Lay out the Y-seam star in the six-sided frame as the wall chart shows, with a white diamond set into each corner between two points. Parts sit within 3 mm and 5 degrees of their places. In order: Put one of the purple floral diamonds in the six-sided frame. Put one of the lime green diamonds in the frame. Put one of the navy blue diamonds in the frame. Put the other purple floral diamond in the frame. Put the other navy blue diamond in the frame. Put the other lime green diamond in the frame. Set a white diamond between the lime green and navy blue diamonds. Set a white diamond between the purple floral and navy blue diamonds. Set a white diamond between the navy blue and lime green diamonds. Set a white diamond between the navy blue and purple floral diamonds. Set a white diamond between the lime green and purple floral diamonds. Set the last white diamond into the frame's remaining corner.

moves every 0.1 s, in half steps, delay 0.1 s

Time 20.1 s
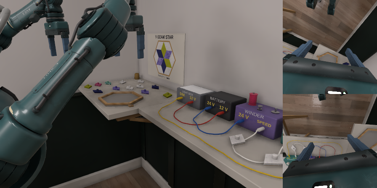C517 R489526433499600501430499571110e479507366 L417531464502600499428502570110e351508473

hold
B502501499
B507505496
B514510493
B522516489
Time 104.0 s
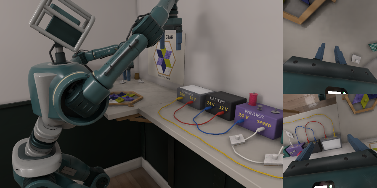C517 R533526494500600501452499588110e504507432 L474586591505600504434500576031e400547591

L544508586509490490500
L545508583509490490500
L545510583509490490500
L545510583509490490500
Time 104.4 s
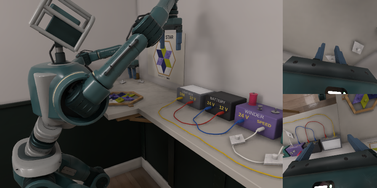C517 R533526494500600501452499588110e504507432 L483588609511599511429501571031e405547590

L547514583509492490500
L546520581509492490500
L538530567509492490500
L528538551508494493500
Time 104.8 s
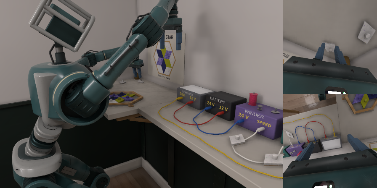C517 R533526494500600501452499588110e504507432 L492590627517597517425502566031e415548588

L517536528
L509528512
L503516503
hold
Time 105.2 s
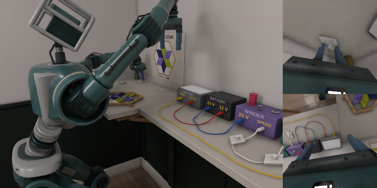C517 R533526494500600501452499588110e504507432 L496597635519596520423502564031e420551587

L500502500
hold
hold
L500502500499500498495
hold
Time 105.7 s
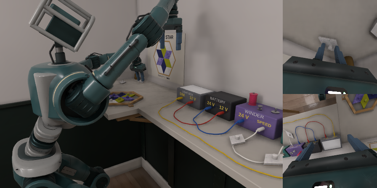C517 R533526494500600501452499588110e504507432 L496598635519596520423502564031e420552587

L500502500500500500495
hold
L502500499500500500495
hold
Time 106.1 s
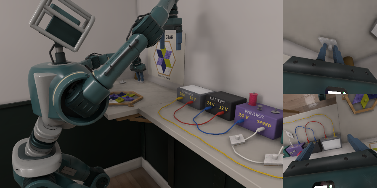C517 R533526494500600501452499588110e504507432 L496598635520596520423502564018e419552587

L500500500500500500495
hold
L500500500500500500496
hold
L500500500500500500496
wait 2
L500492500
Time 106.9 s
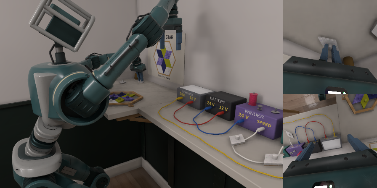C517 R533526494500600501452499588110e504507432 L496598635520596520423502564012e420552587

L499480498
L497464486500496500500
L494454472500494500500
L488456451500490500500
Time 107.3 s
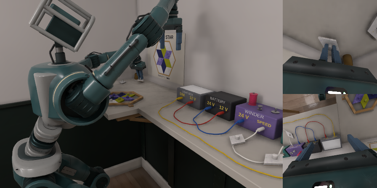C517 R533526494500600501452499588110e504507432 L496593633520596521422502562012e419550587

L484468431500484500500
L482480419500480500500
L480488414498480501500
L477492412498480501500e478486504
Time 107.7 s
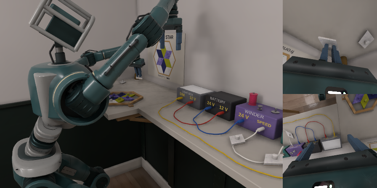C517 R533526494500600501452499588110e504507432 L493587618517596524415502553012e413547589

L477494412498480501500
L480496414498480501500
L480498414498482501500
L479498412498482501500
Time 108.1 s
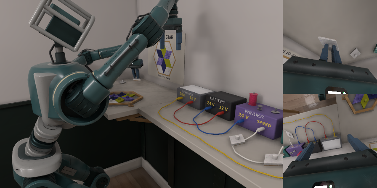C517 R533526494500600501452499588110e504507432 L488585600514596526408502540012e408545589

L478500410498480501500
L479500412498480501500
L479502412498480501500
L480502414498480501500
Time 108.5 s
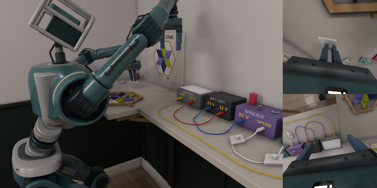C517 R533526494500600501452499588110e504507432 L484585581510596527404503527012e409544589

L480504414499480503500
L480508414501482502500e529476487
L481512417500482500500e526466484
L482522430498484501500
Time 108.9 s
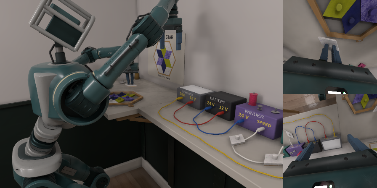C517 R533526494500600501452499588110e504506432 L479586563506596529401502513012e415541587

L486532447498488501500
L493532471
L498524488500498500500
L501514497
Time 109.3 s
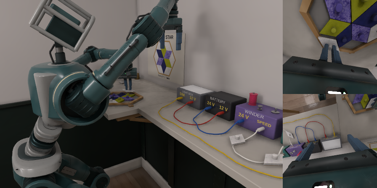C517 R533526494500600501452499588110e504507432 L477592553504596528400502506012e419539585

L502508499
L500504500
hold
hold
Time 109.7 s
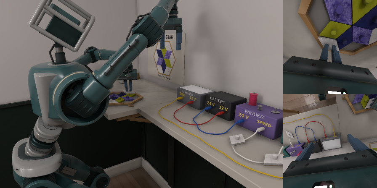C517 R533526494500600501452499588110e504507432 L477594553504596528400502506012e420540585

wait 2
L501502502
L501504502
L501510502
L501514502
L500512500
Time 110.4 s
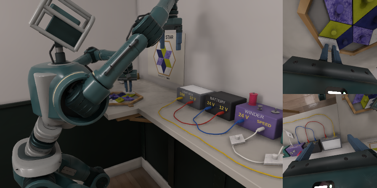C517 R533526494500600501452499588110e504507432 L477595553504596528400502506012e420541585

L500508500
hold
hold
L500502500
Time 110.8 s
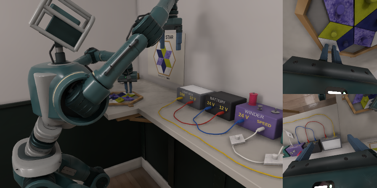C517 R533526494500600501452499588110e504507432 L477597553504596528400502506013e420542585

hold
hold
L500502500500500500515
L500502500500500500513
hold
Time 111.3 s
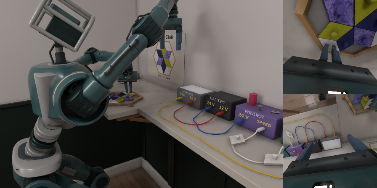C517 R533526494500600501452499588110e504507432 L477597553504596528400502506014e420542585

hold
hold
hold
L500492500
L501480502
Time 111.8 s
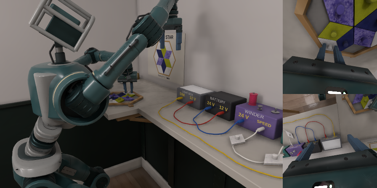C517 R533526494500600501452499588110e504507432 L477597553504596528400502506025e420542585

L499464513497498499500
L494454528
L488458554496498500500
L486472574494498500506
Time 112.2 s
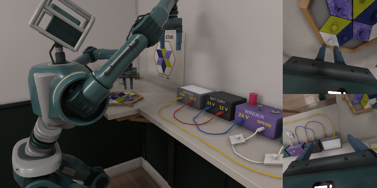C517 R533526494500600501452499588110e504507432 L476590556504596527400503505025e417540586

L485486583492496501500e440506517
L484492586492496501500
L484496586492496501500
L484500586492496501500
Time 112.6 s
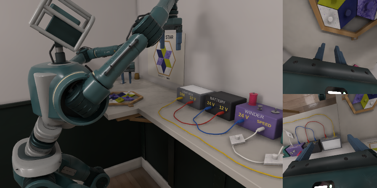C517 R533526494500600501452499588110e504507432 L473586572503598522400502503031e405541589

L484502587491496499500
L484502587493496498500
L484504587494496500500
L484506587492498501500
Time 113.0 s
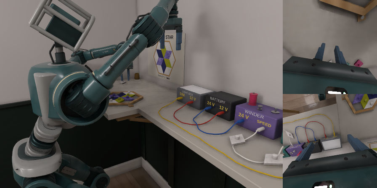C517 R533526494500600501452499588110e504507432 L469586591503599515400503499031e396545591

L484506587492498501500
L485508585494496500500
L485510585494496500500
L485510585493496498500
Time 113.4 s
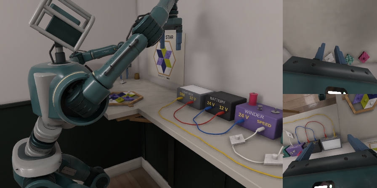C517 R533526494500600501452499588110e504507432 L465588609502600509400502497031e394547591

L484514586491496499500e513498499
L485522583494496500500
L489532566496498500500
L493540548496498501500
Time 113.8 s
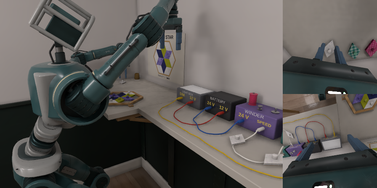C517 R533526494500600501452499588110e504506432 L462591627502600502400502494031e397548591

L497536525
L499526509
L500514500
L500506500
